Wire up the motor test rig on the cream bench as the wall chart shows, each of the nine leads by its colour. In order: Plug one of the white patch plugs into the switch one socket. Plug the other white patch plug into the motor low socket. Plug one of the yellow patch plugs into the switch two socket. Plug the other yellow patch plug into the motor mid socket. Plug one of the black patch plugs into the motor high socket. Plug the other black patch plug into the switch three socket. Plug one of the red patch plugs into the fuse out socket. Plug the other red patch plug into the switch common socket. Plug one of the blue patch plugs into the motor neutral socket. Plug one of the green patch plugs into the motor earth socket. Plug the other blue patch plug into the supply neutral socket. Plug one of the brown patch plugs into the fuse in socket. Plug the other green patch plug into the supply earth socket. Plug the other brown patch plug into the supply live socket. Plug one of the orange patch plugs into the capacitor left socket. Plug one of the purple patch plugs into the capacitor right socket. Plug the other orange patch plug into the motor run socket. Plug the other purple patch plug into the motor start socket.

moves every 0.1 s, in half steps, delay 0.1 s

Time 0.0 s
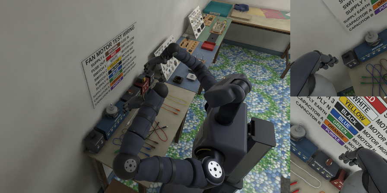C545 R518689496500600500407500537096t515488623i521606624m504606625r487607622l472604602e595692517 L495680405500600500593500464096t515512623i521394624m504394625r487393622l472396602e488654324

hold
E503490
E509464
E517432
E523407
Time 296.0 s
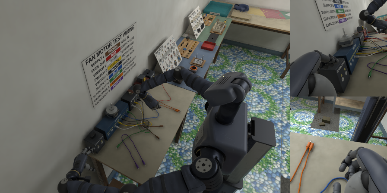C545 R525769497528590533571504429013t517527606i517567607m506543574r490540566l478539559e562694505 L431753379536580548513547413096t515512623i521394624m504394625r487393622l472396602e488712318

R502506462496534498500
R501506460497534500500
R499504462497534500500
R499504462497534500500
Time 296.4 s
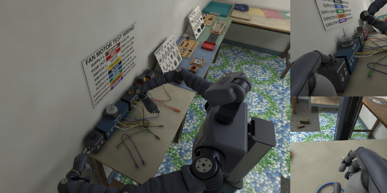C545 R526770488536590523550503413013t517527606i517567607m506543574r490540566l478539559e563697505 L431753378536580548513547413096t515512623i521394624m504394625r487393622l472396602e488712318

R499504462497534500500
R499504462499534499500
R498506463499536499500
R497506462499536501500
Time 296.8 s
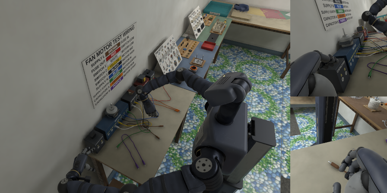C545 R526771479541590512526501403013t517527606i517567607m506543574r490540566l478539559e566698506 L431753378536580548513547413096t515512623i521394624m504394625r487393622l472396602e488712318

R499506462499534501500
R501508460499534501500
R501508460499534501500
R502508462499534501500
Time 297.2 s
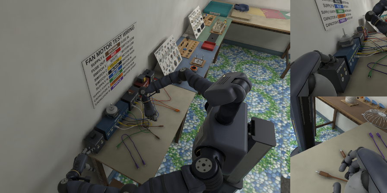C545 R525773470542591500499501400013t517527606i517567607m506543574r490540566l478539559e571700509 L431753378536580548513547413096t515512623i521394624m504394625r487393622l472396602e488712318

R504510460500534500500
R502512459500534500500
R499516459499536501500
R501518460499536501500e524502508
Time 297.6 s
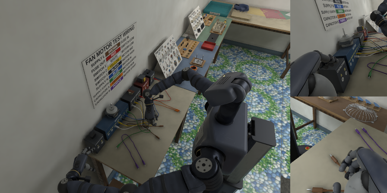C545 R526775461541591489474501404013t517527606i517567607m506543574r490540566l478539559e577701511 L431753378536580548513547413096t515512623i521394624m504394625r487393622l472396602e488712318

R501518460500534500500
R499520462500534500500
R501524460500534500500
R501522460499534501500
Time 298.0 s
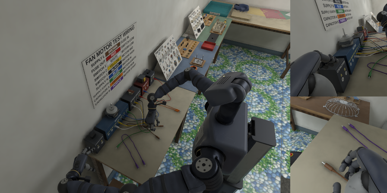C545 R525780452537590479449501414013t517527606i517567607m506543574r490540566l478539559e581702512 L431753378536580548513547413096t515512623i521394624m504394625r487393622l472396602e488712318

R502518465500530503500
R502516470499526501500
R502512476500518500500
R502508484500512500500
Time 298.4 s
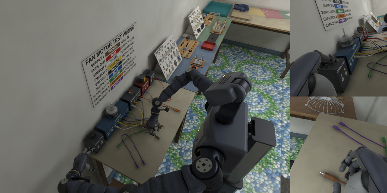C545 R526784444531590471432500427013t517527606i517567607m506543574r490540566l478539559e585703513 L431753378536580548513547413096t515512623i521394624m504394625r487393622l472396602e488712318

hold
R501500499
hold
hold
R501508499
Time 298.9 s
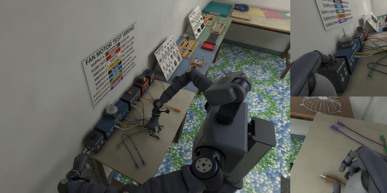C545 R526785443530591470429500429013t517527606i517567607m506543574r490540566l478539559e585703513 L431753379536580548513547413096t515512623i521394624m504394625r487393622l472396602e488712318

R504516496501502501500
R506518494
R506516494
R507518496
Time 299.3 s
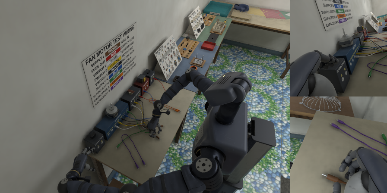C545 R526787442529591470429500430013t517527606i517567607m506543574r490540566l478539559e585704512 L431753378536580548513547413096t515512623i521394624m504394625r487393622l472396602e488712318

R506516494
R503510497
hold
hold
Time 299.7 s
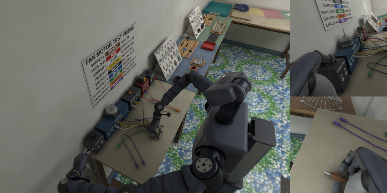C545 R527790441529591470429500430013t517527606i517567607m506543574r490540566l478539559e585706512 L431753378536580548513547413096t515512623i521394624m504394625r487393622l472396602e488712318

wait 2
R500502500
R500506500
R500506500
R500506500
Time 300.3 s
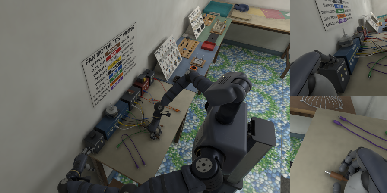C545 R527791441529591470429500430013t517527606i517567607m506543574r490540566l478539559e584706512 L431753378536580548513547413096t515512623i521394624m504394625r487393622l472396602e488712318

hold
R500504500
R500506500
R500500500
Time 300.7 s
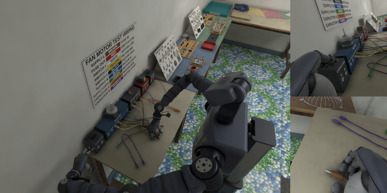C545 R527792441529591470429500430013t517527606i517567607m506543574r490540566l478539559e584707511 L431753378536580548513547413096t515512623i521394624m504394625r487393622l472396602e488712318

Rt500500501
hold
hold
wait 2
Rt500502500i500499500
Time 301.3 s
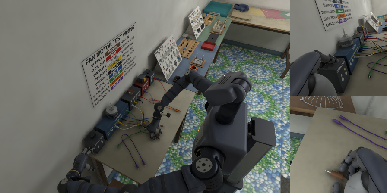C545 R527792441529591470429500430013t517527606i517567607m506543574r490540566l478539559e584707511 L431753378536580548513547413096t515512623i521394624m504394625r487393622l472396602e488712318

Rt500505500i501495500
hold
Ri501495500
Rt500502500i500495500
hold
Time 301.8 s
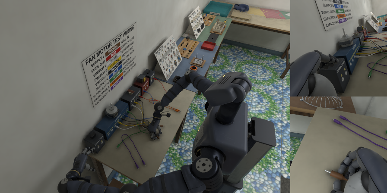C545 R527792441529591470429500430005t518532606i518561607m506543574r490540566l478539559e584707511 L431753378536580548513547413096t515512623i521394624m504394625r487393622l472396602e488712318

Rt500502500i500495500
Rt500503500i501495500
Ri500498500
Rt500501499i501498499
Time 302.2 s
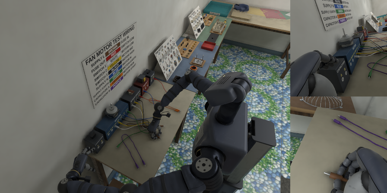C545 R527792441529591470429500430001t518534607i519557608m506543574r490540566l478539559e584707511 L431753378536580548513547413096t515512623i521394624m504394625r487393622l472396602e488712318

Rt500504498i501496498m500500497r500500498l500500498
R501502499t500503498r500500497l501500497
Rt500502499i500497499m500500497r500500497
R501502499m500500497r500500497l501501497
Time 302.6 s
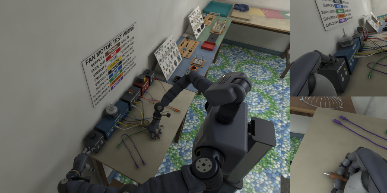C545 R527792441529591470429500430001t518534606i519556608m506543571r490540564l479539557e584707511 L431753378536580548513547413096t515512623i521394624m504394625r487393622l472396602e488712318

Rm500500497r500501498
Rl500501499
Rt500502499r500501499
Rt500503499i500496499l500500499
Rm500501499r500501498
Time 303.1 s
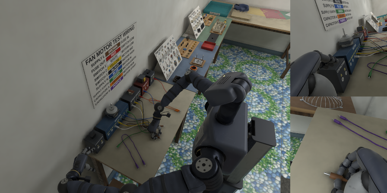C545 R527792441529591470429500430001t518534606i519556608m506543568r490541561l479540555e584707511 L431753378536580548513547413096t515512623i521394624m504394625r487393622l472396602e488712318

Ri501496498m500501498
Rt500504498i501495498m500501498r499501498l500501499
Rm500500498l500501498
Rr500501498
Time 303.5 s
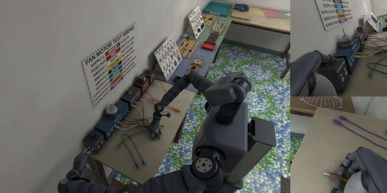C545 R527792441529591470429500430001t518534606i519556608m506545566r490542559l479541554e584707511 L431753378536580548513547413096t515512623i521394624m504394625r487393622l472396602e488712318

Rm500500499
Rt500506498i501494497m500500498l500500499
R501502501r500500499
R501498501m500501498
R499490501r499501499l500501499
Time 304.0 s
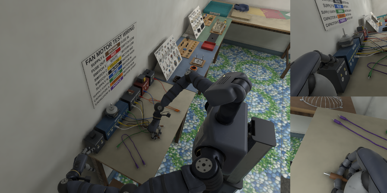C545 R527792441529591470429500430001t518534606i519556608m506544564r490542557l478541552e584707511 L431753378536580548513547413096t515512623i521394624m504394625r487393622l472396602e488712318

R499482501t501505498i501495498
R500482500t500503499i500497499m500500501
R500488500m500499503r500499502l501499502
R500494500
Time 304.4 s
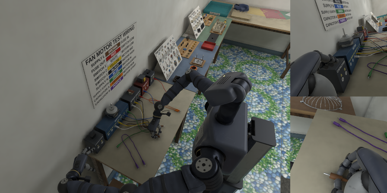C545 R527789441529591470429500430001t517534607i518556609m506545563r490543556l478542551e585705512 L431753378536580548513547413096t515512623i521394624m504394625r487393622l472396602e488712318

Rm500499503r500499503l501499503
Rr500499502
hold
R504494502499496499500
R511484506499488499500
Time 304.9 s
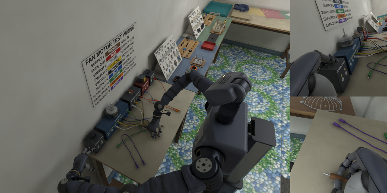C545 R527789441529591470429500430001t517534607i518556609m506544567r490541560l479541554e585705512 L431753378536580548513547413096t515512623i521394624m504394625r487393622l472396602e488712318

R521472510499478499500
R531464512500470500500
R534464515500466500500
R532466516500466500500t501503498i501496498m500500501l500499500
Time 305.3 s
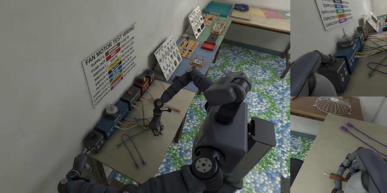C545 R532783444534591475440500420001t517534607i518556609m506544567r490541560l479541554e587703513 L431753378536580548513547413096t515512623i521394624m504394625r487393622l472396602e488712318

R529468519499466499500t501504498
R525472523499466499500t501503498
R521480524500466500500t501504498r500500499
R519486526500466500500t500503499m500500499
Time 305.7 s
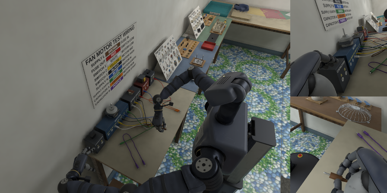C545 R538776448539591484463499407001t518534606i519556609m506544568r490541560l478540554e588700514 L431753378536580548513547413096t515512623i521394624m504394625r487393622l472396602e488712318

R515488527500464500500
R514488529500464500500m500501500
R514490529501466499500m500500501
R515490530501466499500r500500501
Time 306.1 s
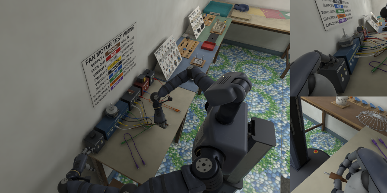C545 R542773455542591494489499401001t518534607i519556609m506544567r490541559l478540554e585699514 L431753379536580548513547413096t515512623i521394624m504394625r487393622l472396602e488712318

R515492530500466500500
R516492531500466500500
R518492533501466499500
R518492536501466499500
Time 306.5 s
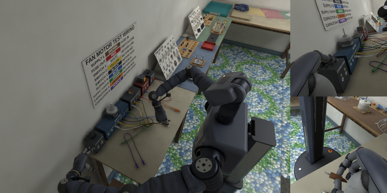C545 R545771462541591505514499401001t518534607i519556609m506544568r490541560l478540554e583698513 L431753378536580548513547413096t515512623i521394624m504394625r487393622l472396602e488712318

R518494536500466500500
R518496536500466500500
R519496537501466499500
R519496540501466499500
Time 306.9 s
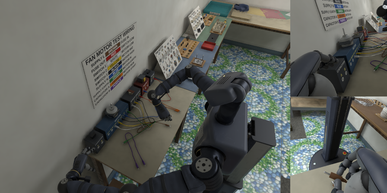C545 R549770470539591516539499408001t518534607i519556609m506544568r490541560l478540554e582696513 L431753378536580548513547413096t515512623i521394624m504394625r487393622l472396602e488712318

R517498544500466500500
R515502547500466500500e499488501
R512502553500466500500
R509500558500466500500
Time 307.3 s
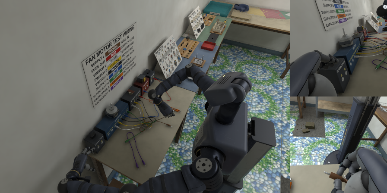C545 R553770481533591525562499421001t518534607i519556609m506544568r490541560l479540554e583695514 L431753378536580548514547413096t515512623i521394624m504394625r487393622l472396602e488712318

R506498564500466500500
R504498568501466499500t500504498
R503500572501466499500m500500499r500500499l500501500
R501500574501464501500t501505497i501495497m500500498r500501498l500501499
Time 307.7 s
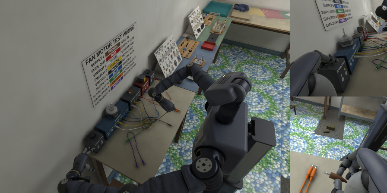C545 R554770495526591533580499440001t517534607i519556609m506544568r490541560l479540554e584693514 L431753378536580548513547413096t515512623i521394624m504394625r487393622l472396602e488712318

R499500568501468501500l500501498
R500500558500474500500t501506498i501494497m500501497r500501498
R501500544500480500500r500501498l500501498
R501502530503486500500t500504499i500496498
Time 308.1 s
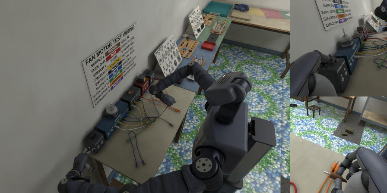C545 R553770510517591538592499460000t518534606i519556608m506544565r490542558l478541553e586691515 L431753379536580548513547413096t515512623i521394624m504394625r487393622l472396602e488712318

R500502517t500503499i500497498m500500501r500499500l501500500
R500500506500498500500m500499502r500499502l501499502
Rm500499503
Rr500500502l500499502
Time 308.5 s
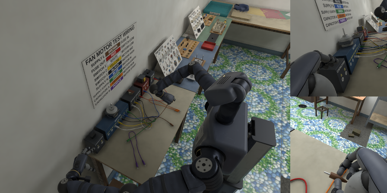C545 R553770514515591539594500466001t518534607i518556608m506544565r490542558l479541552e587691515 L431753378536580548513547413096t515512623i521394624m504394625r487393622l472396602e488712318

hold
R500504506
R498512516503498500500
R498520527503494500500
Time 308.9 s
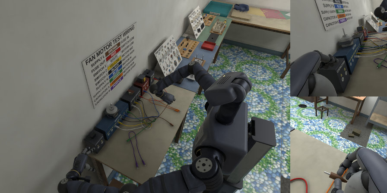C545 R553771515514591540594500466000t518534607i518556608m506544567r490542560l478540554e587691515 L431753378536580548513547413096t515512623i521394624m504394625r487393622l472396602e488712318

R498526538500492500500
R498528544499490501500
R495524547500490500500
R493518548500488500500
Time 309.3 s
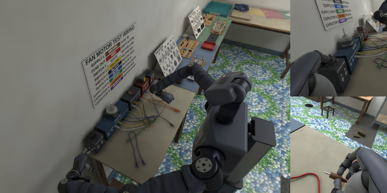C545 R552777524512591541596500472000t518534607i518556608m506544567r490542560l478540554e586693515 L431753379536580548513547413096t515512623i521394624m504394625r487393622l472396602e488712318

R493512551501486501500
R493508554501486501500
R493508554500484500500e493496498
R492506552500482500500
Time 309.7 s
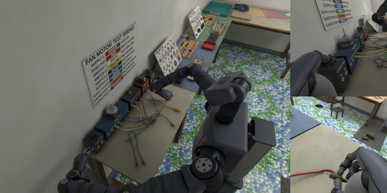C545 R550779535508591542598500482000t518534607i518556608m506544567r490542560l478540554e585694515 L431753378536580548513547413096t515512623i521394624m504394625r487393622l472396602e488712318

R489500552501482501500
R492500547500482500500
R492500541500484500500
R492498530501488501500m500500501
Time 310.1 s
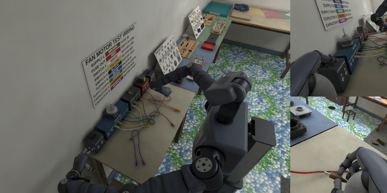C545 R548780546502591542600500495000t518534607i519556608m506544567r490542560l478540554e584693514 L431753378536580548513547413096t515512623i521394624m504394625r487393622l472396602e488711319

R494498520501492501500
R500500511
R500500503500498500500
R500500500
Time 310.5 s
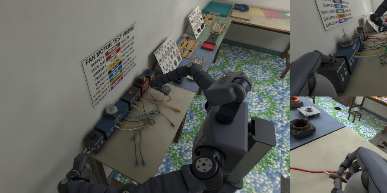C545 R547780550499591543600500501000t518534607i519556608m507544568r490542560l478540554e584693514 L431753378536580548513547413096t515512623i521394624m504394625r487393622l472396602e488711319

hold
hold
hold
hold
hold
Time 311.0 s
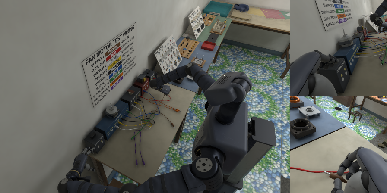C545 R547780550499591542600500501000t518534607i519556608m507544568r490542560l478540554e584693514 L431753378536580548513547413096t515512623i521394624m504394625r487393622l472396602e488711319

R497496508500494497500
R495494518500486497500
R492492527500480494500
R491490534502474493500
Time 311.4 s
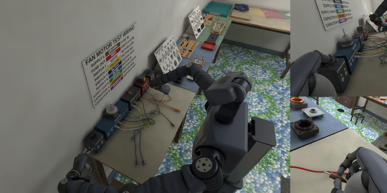C545 R546779552498591542600499506000t518534607i519556608m507544568r490542560l478540554e584693514 L431753378536580548513547413096t515512623i521394624m504394625r487393622l472396602e488711319

R487490535502470493500
R488494534502470493500
R488496534503470494500
R488498534503470494500
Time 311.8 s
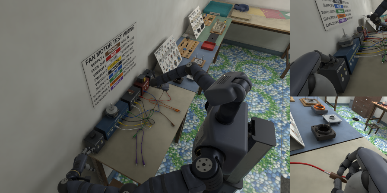C545 R543778559495591542596493527000t518534607i519556608m507544568r490542560l478540554e584692514 L431753378536580548513547413096t515512623i521394624m504394625r487393622l472396602e488711319

R485496534503470494500
R485496534503472494500
R487498532503472494500
R487500529504470496500
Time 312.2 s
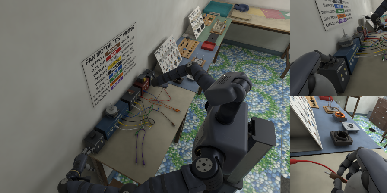C545 R540777567489590542587488547000t518534607i519556608m507544568r490542560l478540554e584691515 L431753378536580548513547413096t515512623i521394624m504394625r487393622l472396602e488711319

R485502528504470496500e514506503
R487504527504470496500
R485506525504470496500t499503498
R484508524504470496500
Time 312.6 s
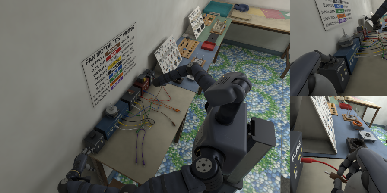C545 R537778573483589541574484565000t518534607i519556608m507544568r490542560l478540554e587692515 L431753379536580548513547413096t515512623i521394624m504394625r487393622l472396602e488712318

R485510522504470496500
R485510522504472499500
R485510520504474499500
R490510515504478499500
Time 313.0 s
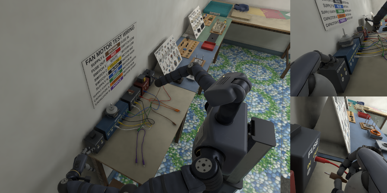C545 R533780578477589540557480579000t517534606i519556608m507544568r490542560l478540554e588693515 L431753378536580548513547413096t515512623i521394624m504394625r487393622l472396602e488712318

R491506511501484499500
R494504508501490499500
hold
R500500500501498501500
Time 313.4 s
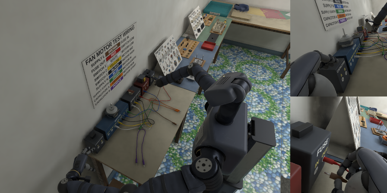C545 R530781581473588538546477586000t517534606i519556608m507544568r490542560l478540554e588694515 L431753379536580548513547413096t515512623i521394624m504394625r487393622l472396602e488712318

hold
hold
hold
hold
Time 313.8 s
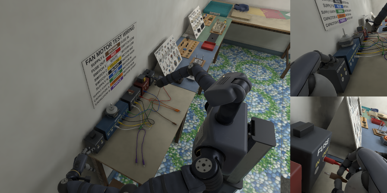C545 R530781581472588538546477586000t517534606i519556608m507544568r490542560l478540554e588694515 L431753378536580548513547413096t515512623i521394624m504394625r487393622l472396602e488712318

hold
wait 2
R494498500
R492498500
R489498500
